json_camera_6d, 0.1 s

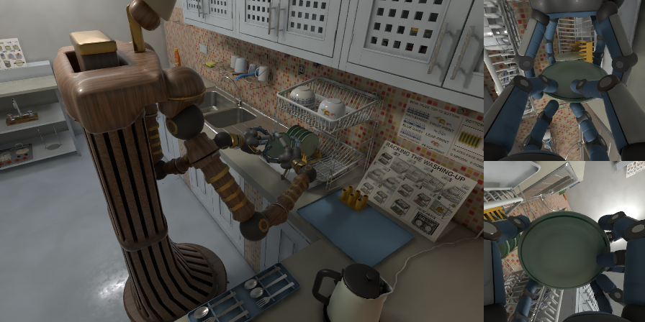R 196 -79 1565, -38 -50 78, -32 -72 -62, 153, tips 0 -86 179, 85 -1 179, 0 87 179, -88 0 179. L 137 -104 1527, 80 -3 60, 15 98 -15, 36, tips 0 28 179, 28 0 179, 0 -28 178, -28 0 179. Base. Camera 980, 0 -84 -54
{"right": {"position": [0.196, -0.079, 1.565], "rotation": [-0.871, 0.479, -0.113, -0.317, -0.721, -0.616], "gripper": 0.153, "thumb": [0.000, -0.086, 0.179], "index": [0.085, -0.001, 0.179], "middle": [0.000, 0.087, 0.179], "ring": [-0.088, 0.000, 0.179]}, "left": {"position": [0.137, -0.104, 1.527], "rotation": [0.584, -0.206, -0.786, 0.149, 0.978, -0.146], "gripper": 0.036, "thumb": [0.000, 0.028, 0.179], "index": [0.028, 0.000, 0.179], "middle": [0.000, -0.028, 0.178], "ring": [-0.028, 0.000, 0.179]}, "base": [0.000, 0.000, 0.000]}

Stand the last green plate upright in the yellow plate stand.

{"right": {"position": [0.195, -0.080, 1.564], "rotation": [-0.870, 0.480, -0.113, -0.316, -0.719, -0.619], "gripper": 0.138, "thumb": [0.000, -0.070, 0.179], "index": [0.060, 0.000, 0.179], "middle": [0.000, 0.063, 0.179], "ring": [-0.063, -0.001, 0.179]}, "left": {"position": [0.135, -0.104, 1.526], "rotation": [0.582, -0.206, -0.787, 0.147, 0.978, -0.147], "gripper": 0.036, "thumb": [0.000, 0.026, 0.179], "index": [0.027, 0.000, 0.178], "middle": [0.000, -0.027, 0.178], "ring": [-0.026, 0.000, 0.179]}, "base": [0.000, 0.000, 0.000]}
